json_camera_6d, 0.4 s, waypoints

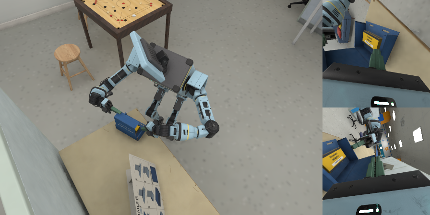R -274 34 1425, 85 45 -26, -1 -48 -88, 2. L -123 146 1492, -69 1 72, 52 71 48, 0. Base. Camera 2251, 4 -55 -83
{"right": {"position": [-0.274, 0.034, 1.425], "rotation": [0.520, -0.749, 0.410, -0.006, -0.483, -0.875], "gripper": 0.002}, "left": {"position": [-0.123, 0.146, 1.492], "rotation": [0.506, -0.708, 0.492, 0.519, 0.706, 0.483], "gripper": 0.000}, "base": [0.000, 0.000, 0.000]}

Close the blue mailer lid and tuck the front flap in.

{"right": {"position": [-0.276, 0.035, 1.426], "rotation": [0.520, -0.726, 0.450, 0.019, -0.517, -0.856], "gripper": 0.000}, "left": {"position": [-0.123, 0.148, 1.496], "rotation": [0.507, -0.710, 0.488, 0.526, 0.704, 0.477], "gripper": 0.000}, "base": [0.000, 0.000, 0.000]}
